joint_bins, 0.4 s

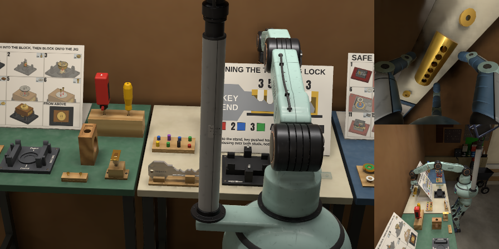R joints -3 68 41 0 66 -1, 692 33 50, 0 0 -100, 100 7 0, 94, tips 0 -54 147, 48 28 147, -48 28 147. Torso joints 318. Base. Camera -1268 193 1163, 85 5 -53, 7 -100 1

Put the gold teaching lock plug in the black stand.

128 135 126 128 123 128 166 128 128 128 128 128 128 128 128 128 128 128 128 128
